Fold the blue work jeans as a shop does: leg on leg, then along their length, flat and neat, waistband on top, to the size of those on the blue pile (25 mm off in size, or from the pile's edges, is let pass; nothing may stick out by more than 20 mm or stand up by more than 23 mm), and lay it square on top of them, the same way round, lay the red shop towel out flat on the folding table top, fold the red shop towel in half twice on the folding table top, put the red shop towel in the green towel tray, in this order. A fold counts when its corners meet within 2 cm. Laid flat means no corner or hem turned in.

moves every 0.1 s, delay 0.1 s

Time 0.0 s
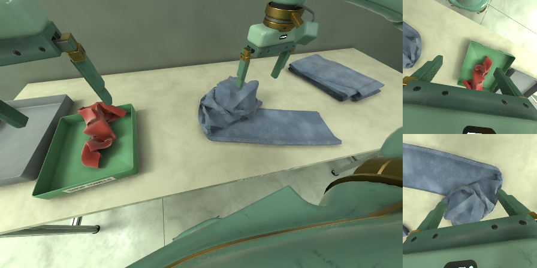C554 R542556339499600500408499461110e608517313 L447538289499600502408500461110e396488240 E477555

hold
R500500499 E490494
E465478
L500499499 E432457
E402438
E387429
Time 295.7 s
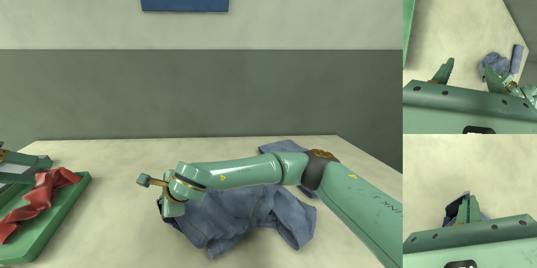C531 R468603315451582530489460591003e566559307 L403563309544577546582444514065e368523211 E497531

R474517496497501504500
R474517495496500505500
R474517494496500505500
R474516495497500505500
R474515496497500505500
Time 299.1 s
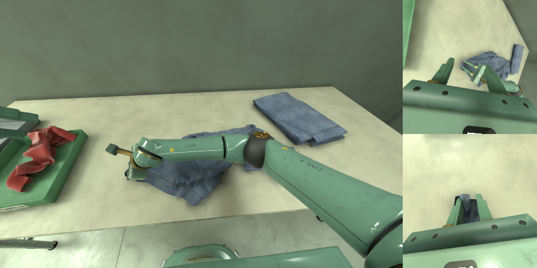C548 R435617311438577517492473596031e541572303 L399557308542577548581444518065e369517208 E494549

R520473492500500500503
R525471494500501500500
R527473496500502499505
R529473498499504497500
R530472500499506495504
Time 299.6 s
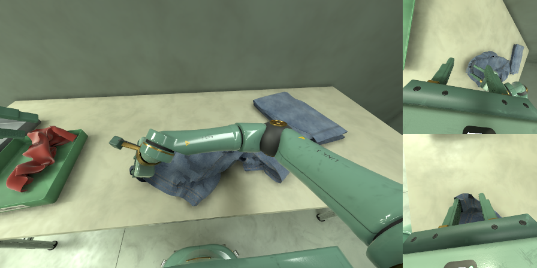C548 R448603308440577519495473596039e552565309 L399557308542577548581444518065e369517208 E494549

R532473501499507494500
R533474501499508494505
R536474502499508495500e520479507
R536475503499507495504
R534479503499507494500
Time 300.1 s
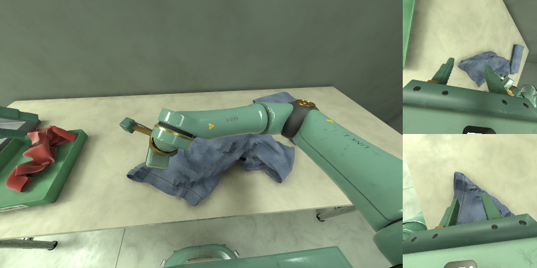C548 R466589309450583525505474596052e562553313 L399557307542577548581444518065e369517208 E494549

R532482503498508494504
R532485502498508495500
R532489501498509497500
R530491502496511501500
R527491502495513504500
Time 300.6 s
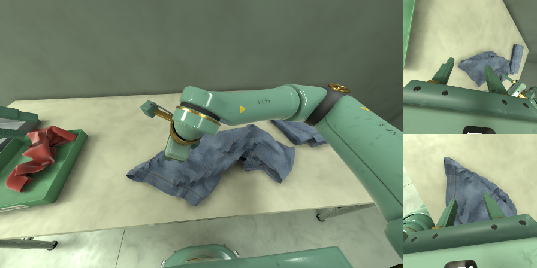C548 R482581311458586529520477595056e574546313 L399557307542577548581444518065e369517208 E494549

R527493502494513505500
R527493503494513505506
R528492502494513505500
R527492502494514505503
R526493502494513505500
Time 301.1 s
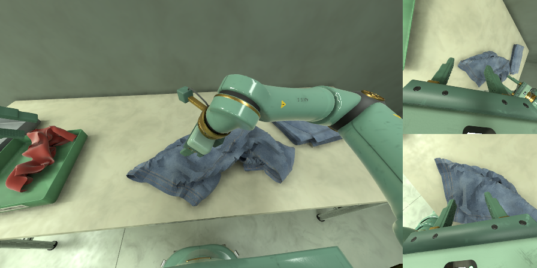C548 R497577312457585530544491589059e589548309 L399557307542577548581444518065e369517208 E494549

R525494502494513505500
R526494503495513505500
R526495503495513505500
R526495503494513505500
R525495503494513505503
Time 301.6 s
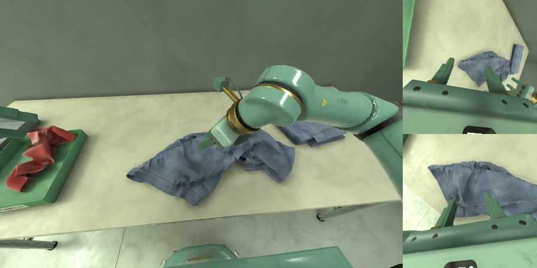C548 R510574313456584532565505576059e603550303 L399557307542577548581444518065e369517208 E494549

R524495503494513505500
R523496502494513505500
R523497503494513505500
R522498505494513505500
R522498506495513505500
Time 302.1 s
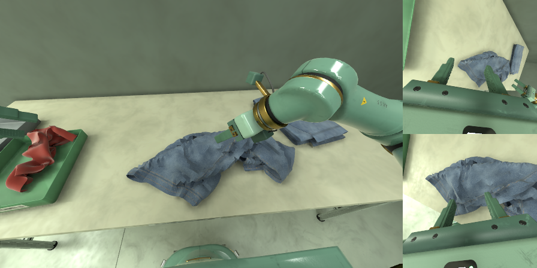C548 R523572315456583533580520557062e614552294 L399557307542577548581444518065e369517208 E494549

R522498507495513505503
R521498507494513505500
R521497506494513505500
R521497506495513505500
R521498505495513505500
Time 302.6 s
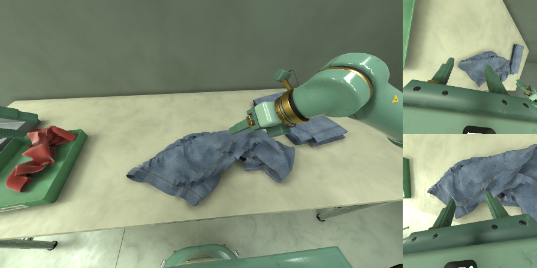C548 R534571319456583535588533534065e623552284 L399557307542577548581444518065e369517208 E494549

R520499505494513505500
R517500505495512504505
R510500503497507503500
R503499501499502501496
hold
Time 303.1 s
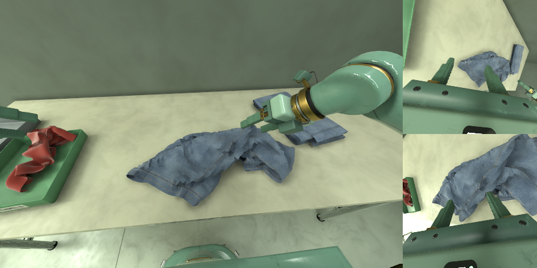C548 R541571321456582536590540517066e628552278 L399557307542577548581444518065e369517208 E494549

hold
hold
R500500499
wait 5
R500500500
hold
R500500500
hold
hold
hold
Le498509501
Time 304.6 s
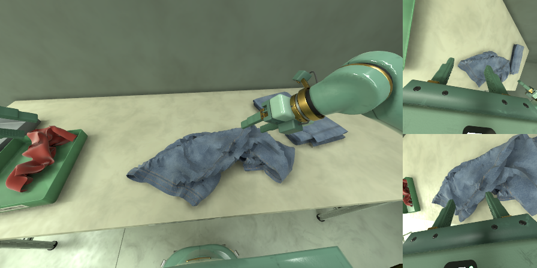C548 R540571321457583536590540517066e628552278 L399557307542577548581444518065e369517208 E494549

Le495518501
Le495522502
Le496520503
Le496518503
Re499501499 Le497515503
